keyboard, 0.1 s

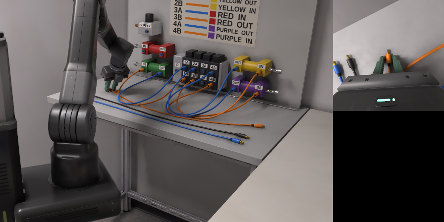R -227 550 1694, -28 87 41, 82 0 57, 24. Base. Camera 565, 1 36 93, 100 -4 0

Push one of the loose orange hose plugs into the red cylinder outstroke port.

> x24
